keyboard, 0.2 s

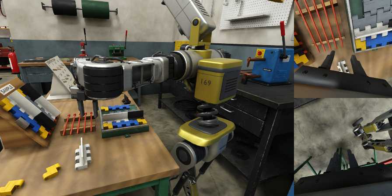R 252 259 1085, 0 100 0, 23 0 -97, 28. L -241 302 625, 1 100 1, 99 0 -15, 51. Base. Camera 412, 1 34 94, 100 -2 0

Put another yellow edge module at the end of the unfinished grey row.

L> a12 f3 s42 e7
